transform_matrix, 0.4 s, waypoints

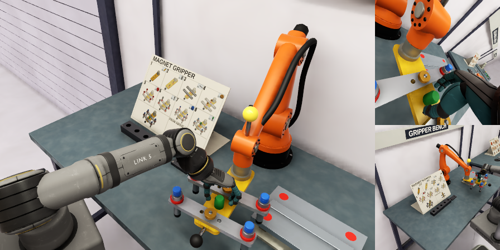R 461 -230 169, 0 0 -100, 77 -64 0, 45, tips 13 11 105, 18 68 105, 3 69 106. Base. Camera 105 -602 782, 45 67 -60, 83 -55 1
matrix: 0.644 0.765 0.004 0.461 0.765 -0.644 0.000 -0.230 0.003 0.003 -1.000 0.169; gripper: 0.045; thumb: 0.013 0.011 0.105; index: 0.018 0.068 0.105; middle: 0.003 0.069 0.106
base: 0.000 0.000 0.000

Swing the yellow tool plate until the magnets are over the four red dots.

matrix: 0.644 0.765 0.004 0.461 0.765 -0.644 0.000 -0.229 0.003 0.003 -1.000 0.182; gripper: 0.048; thumb: 0.013 0.009 0.105; index: 0.018 0.069 0.105; middle: 0.004 0.070 0.106
